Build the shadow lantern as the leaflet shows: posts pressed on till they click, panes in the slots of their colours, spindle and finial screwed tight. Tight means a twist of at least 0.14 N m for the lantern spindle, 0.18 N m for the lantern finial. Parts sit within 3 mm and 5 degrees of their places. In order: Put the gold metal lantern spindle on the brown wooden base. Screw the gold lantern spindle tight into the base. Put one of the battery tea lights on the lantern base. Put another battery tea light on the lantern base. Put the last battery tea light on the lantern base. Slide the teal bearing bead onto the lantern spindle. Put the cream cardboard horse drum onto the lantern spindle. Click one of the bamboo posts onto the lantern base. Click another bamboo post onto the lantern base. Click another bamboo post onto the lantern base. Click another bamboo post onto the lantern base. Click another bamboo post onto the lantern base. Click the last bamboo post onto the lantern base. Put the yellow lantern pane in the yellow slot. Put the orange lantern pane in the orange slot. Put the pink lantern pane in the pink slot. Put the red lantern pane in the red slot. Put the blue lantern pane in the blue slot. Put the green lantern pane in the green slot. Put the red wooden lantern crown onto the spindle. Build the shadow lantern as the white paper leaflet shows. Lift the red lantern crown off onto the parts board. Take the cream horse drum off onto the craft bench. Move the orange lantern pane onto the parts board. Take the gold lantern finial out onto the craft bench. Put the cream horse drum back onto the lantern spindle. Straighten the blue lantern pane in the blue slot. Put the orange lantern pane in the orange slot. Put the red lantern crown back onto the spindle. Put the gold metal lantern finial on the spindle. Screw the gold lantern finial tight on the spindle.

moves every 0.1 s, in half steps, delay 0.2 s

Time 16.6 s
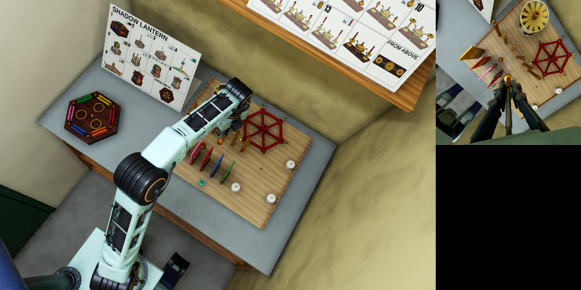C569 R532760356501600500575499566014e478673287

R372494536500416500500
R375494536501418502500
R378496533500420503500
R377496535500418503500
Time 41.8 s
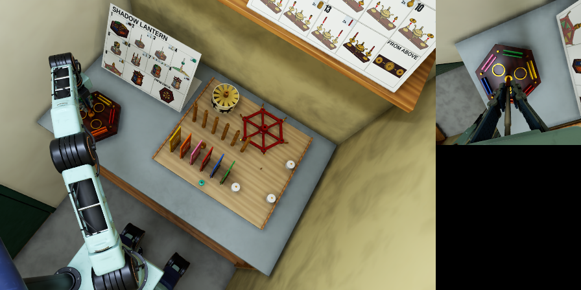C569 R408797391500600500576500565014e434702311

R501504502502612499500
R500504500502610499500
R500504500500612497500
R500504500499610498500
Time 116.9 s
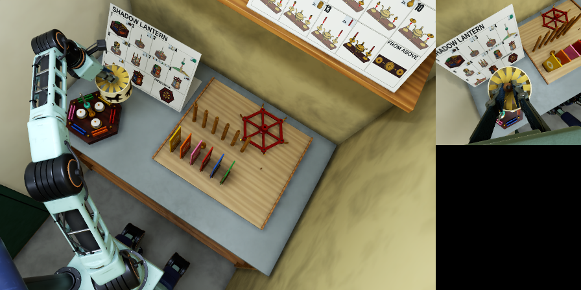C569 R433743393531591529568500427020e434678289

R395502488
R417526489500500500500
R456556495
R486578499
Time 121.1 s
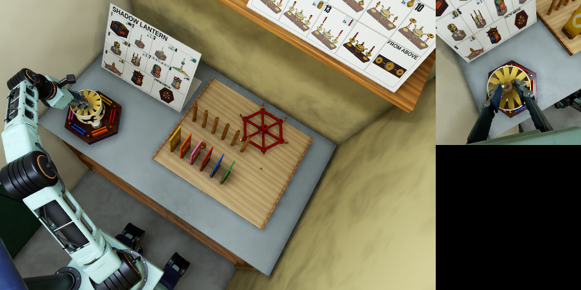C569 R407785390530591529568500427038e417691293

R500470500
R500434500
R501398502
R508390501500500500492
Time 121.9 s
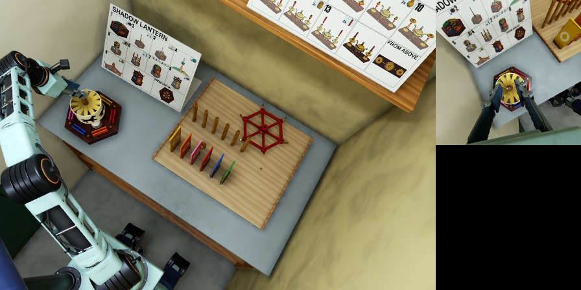C569 R413760389529591528567501426030e425682289

R625516485492514509500
R626516487494514508500
R629514484494514508500
R623514484492514509500
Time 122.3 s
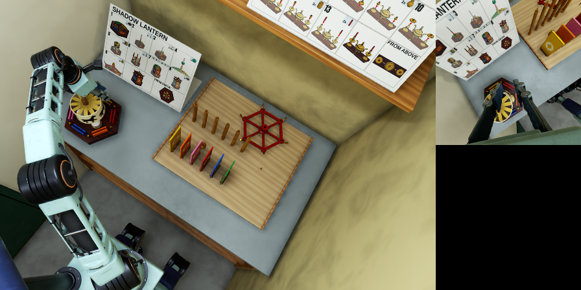C569 R439761386526594520560501420030e438676288

R629514484492514509500
R627514486495514510500
R629514484495514510500
R630516483495514510500
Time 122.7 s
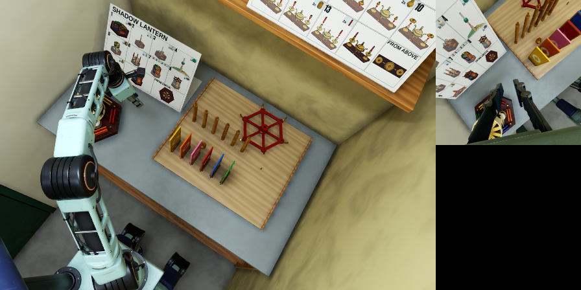C569 R467764383521597513551500414030e450674290

R630516486495514510500
R629514487495514510500
R626514487495514510500
R625516485495514510500
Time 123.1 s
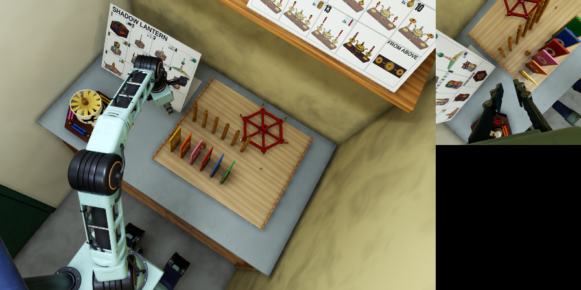C569 R496767380514599507542500409030e464677294

R627516486498512510500
R623514487498512510500
R622514485498514510500
R617516486497512508500
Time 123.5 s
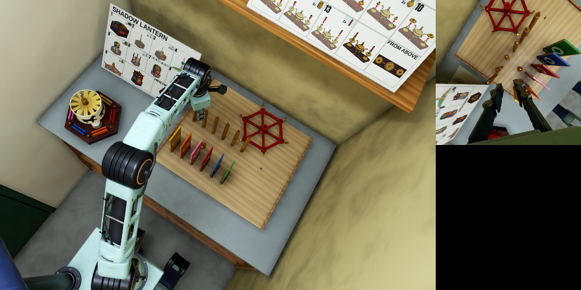C569 R524771377507600503532500405030e480685300

R592512490498510507500
R561508495
R531502497500504500500
hold
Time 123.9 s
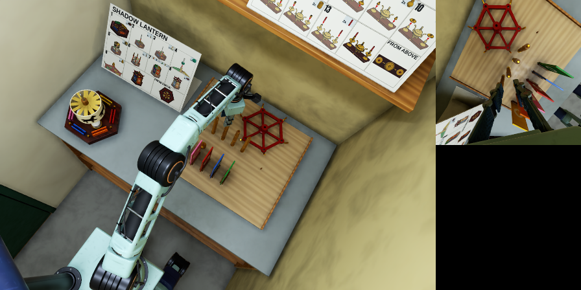C569 R546773374500600500524500403030e495696304

hold
hold
hold
B500503500
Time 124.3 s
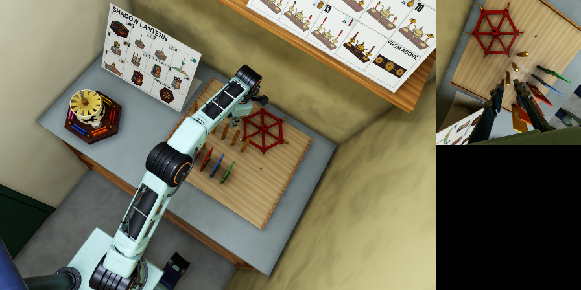C569 R549773374500600500523500403030e496697304

B500509500
B500516500
B499522500
B499526500
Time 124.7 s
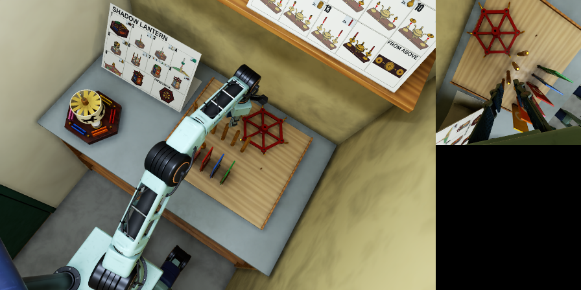C569 R547773375500600500523500403030e493697306

B500530500
R500502500 B500533500
B499534500
B499534500
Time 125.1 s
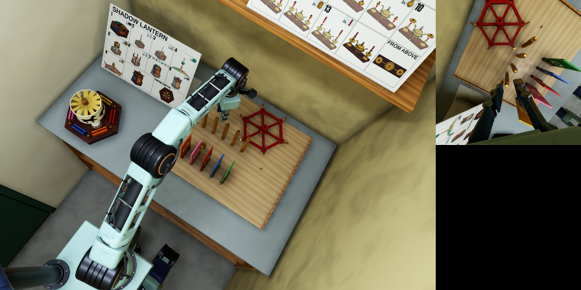C569 R536773381500600500523500403030e481697313

B499533499
B500530499
B500526500
B500522500
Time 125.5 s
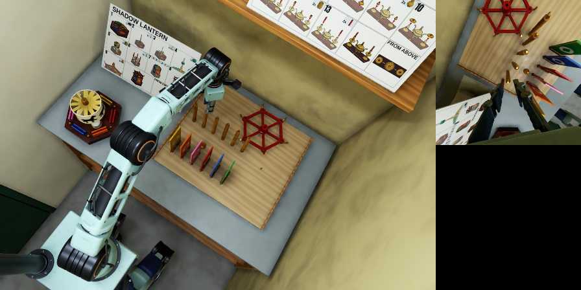C569 R523774389500600500523500403030e469697320

B499516500
B499510500
hold
hold
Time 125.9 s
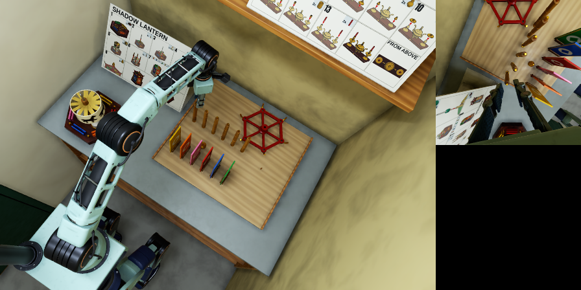C569 R516774393500600500523500403030e462697324

hold
hold
hold
hold
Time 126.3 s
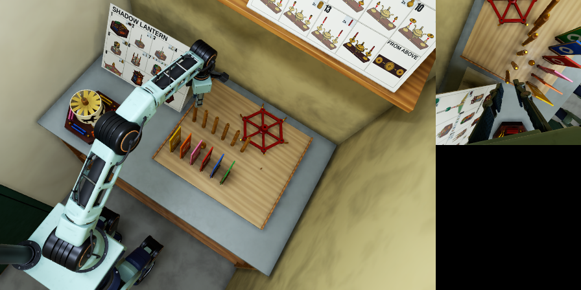C569 R516774393500600500523500403030e462697324

R498522501
R497546503
R497562503
R498566501
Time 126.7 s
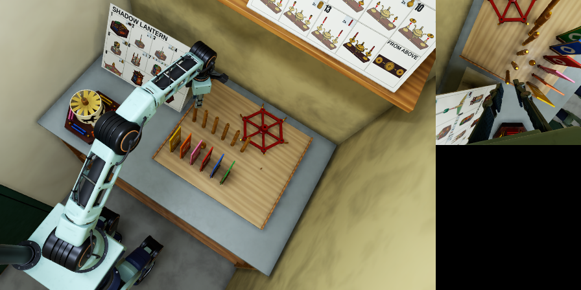C569 R515779394500600500523500403030e462698325

R500562500
R500552500
R500528500
hold
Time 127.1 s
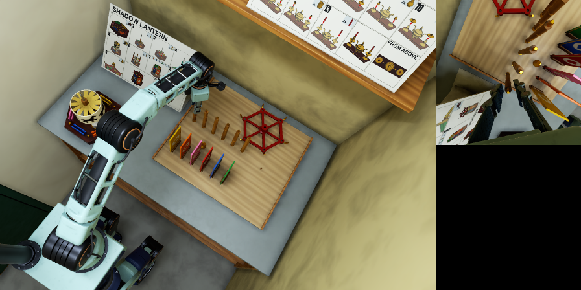C569 R515792394500600500523500403030e463701327

R500500500
R500500500500500500470
hold
hold
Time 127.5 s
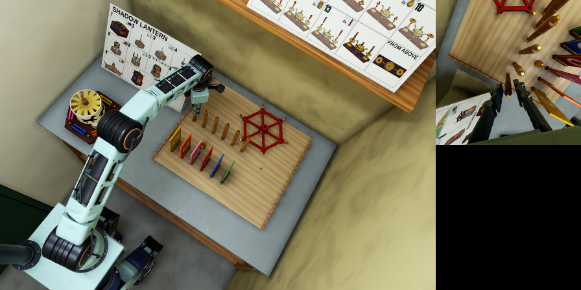C569 R515793394500600500523500403029e463701327

hold
hold
hold
hold
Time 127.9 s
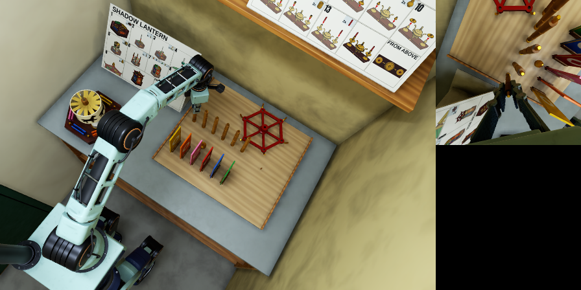C569 R515793394500600500523500403015e463701327

hold
R497468500
R486438499
R442432494
R399444489
R375450489
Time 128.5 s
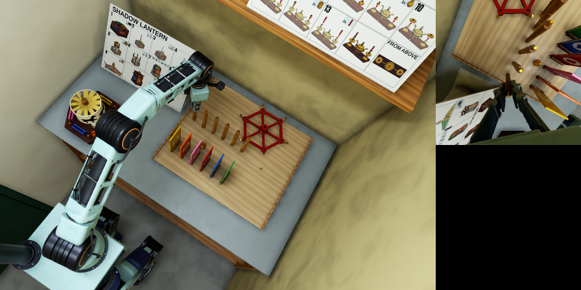C569 R512784393500600500523500403015e458694324

R370454487
R369456486
R372454486
R375454486
